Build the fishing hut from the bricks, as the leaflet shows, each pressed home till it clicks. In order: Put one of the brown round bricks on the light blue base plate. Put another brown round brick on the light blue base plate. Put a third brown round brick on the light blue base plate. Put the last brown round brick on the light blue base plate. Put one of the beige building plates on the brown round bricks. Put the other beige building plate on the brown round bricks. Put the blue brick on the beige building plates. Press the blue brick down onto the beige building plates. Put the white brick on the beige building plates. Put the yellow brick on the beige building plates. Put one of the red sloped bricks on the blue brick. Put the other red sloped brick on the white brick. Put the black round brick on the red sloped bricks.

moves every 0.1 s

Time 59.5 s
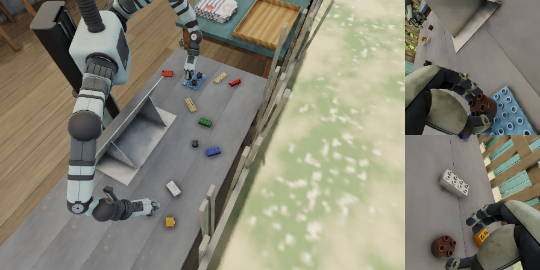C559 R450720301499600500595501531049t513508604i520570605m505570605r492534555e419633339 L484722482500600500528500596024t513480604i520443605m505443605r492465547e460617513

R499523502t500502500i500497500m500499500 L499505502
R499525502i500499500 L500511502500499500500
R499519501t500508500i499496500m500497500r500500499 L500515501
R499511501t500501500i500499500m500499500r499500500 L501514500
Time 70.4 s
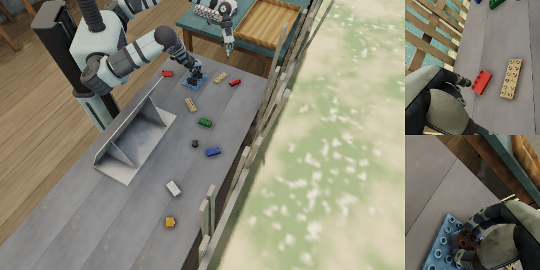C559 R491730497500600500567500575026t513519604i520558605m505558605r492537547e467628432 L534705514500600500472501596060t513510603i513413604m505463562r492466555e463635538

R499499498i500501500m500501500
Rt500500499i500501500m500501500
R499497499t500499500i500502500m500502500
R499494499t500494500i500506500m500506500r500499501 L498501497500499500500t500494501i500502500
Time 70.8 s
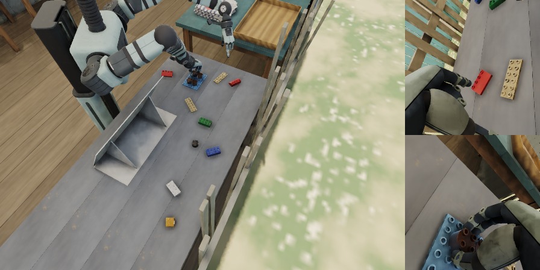C559 R491730496500600500567500574029t513518604i520560605m505560604r492537547e467628432 L534705513500600500472500596060t513510603i513413604m505463562r492466555e463635538

R499488499t500490500i500509500m500510500r500499504 L497506489500494500500t500491500i500505501
R500482495t500492500m500508501 L496512480500488500500t500488495i500508497
R503478481t500496500m500504501r500499504 L494516475501484500500t500488489i500508492
R506479465r500499504 L493518475501483500500t500489487i500508489
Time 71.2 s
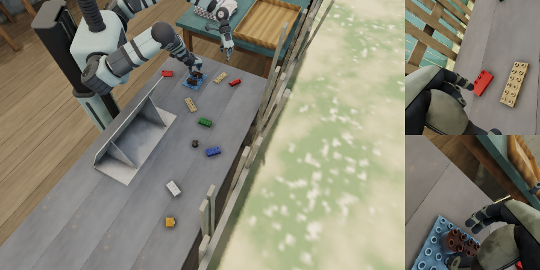C559 R492725495500600500567500574046t513510604i520568605m505568605r492535550e465623428 L534708508500600499461501592044t513499602i513421606m505463562r492466555e463629533

R510482450r500499504 L493518475500482500500t500490491i500507488
R512485441r500499504 L493517475500482500500t500490495i500508492
R511487439e497489445 L492516476500483500500t501489498i501509496
R510488439e494492444 L492516477500484500500t500494499i501510499
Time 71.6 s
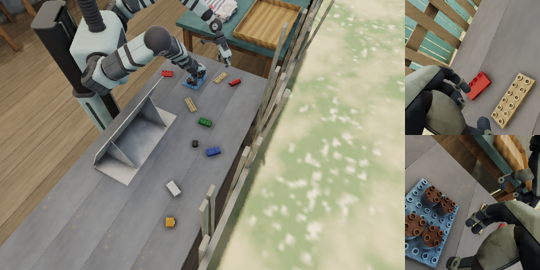C559 R497717471500600500567500574046t513510604i520569605m505569605r492534555e465615408 L531717497500600500437500577024t513485591i513433592m505463562r492466555e463625526

R510488441e490494447 L494516483500487500500i500505500
R511488440e486495448 L496516489500490500500i500505500
R512488439e483497449 L498511494i500503500
R513488439e480499452
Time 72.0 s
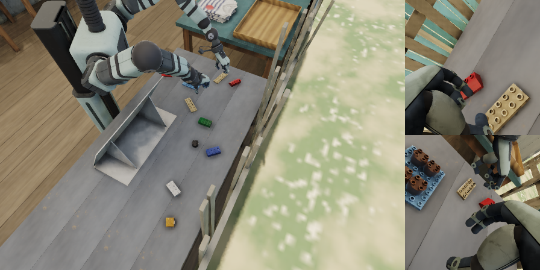C559 R502712446500600500567500574046t513510604i520569605m505569605r492534555e459613386 L529723492499600500426500567017t513482590i514440592m505463562r492466555e464625521

R512488438 L499499500500500499500t501497500i500502500
R510489438 Li501504499m500500499
R510490438 Lt501500500i500501500m500501500
R510489439 Lt500499500i500501500m500501500
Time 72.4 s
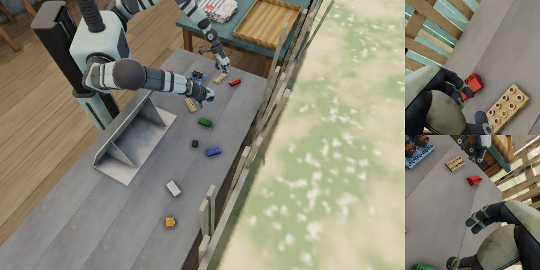C559 R507708420500600501567500575046t513510604i520569605m505569605r492534555e448613368 L529723492500600500426500567013t514480590i515444591m505463562r492466555e464625521

R510489447 Li500499500m500500501
R508491459 Li500499500
R505494477
R502497492
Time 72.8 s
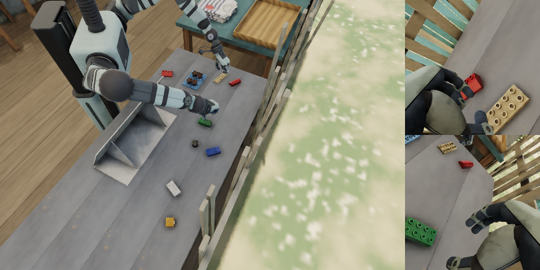C559 R511704402500600501567500575046t513510604i520569605m505569605r492534555e442614360 L529723492500600500426500567013t514479590i514443591m505464563r492466555e464625521

hold
L499500501
hold
hold
R498499502 L499499501
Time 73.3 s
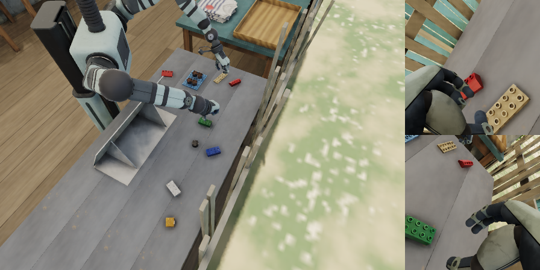C559 R511704402500600500567500574046t513510604i520569605m505569605r492534555e442614361 L529723492500600500426500567013t514479590i514442591m505464563r492466555e464625521

R498499503 L500500502
hold
hold
hold
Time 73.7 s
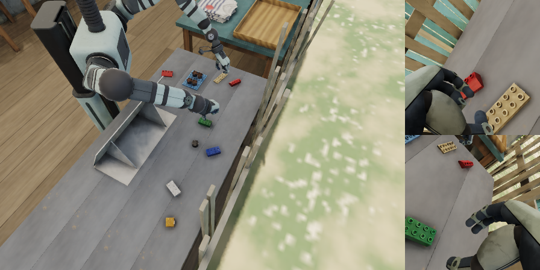C559 R511704402500600500567500574046t513510604i520569605m505569605r492534555e442614361 L530723492500600500426500567013t514479590i514442591m505464563r492466555e464626522

L498513501500498500500
L498526502500496500500
L498528502
L499520502
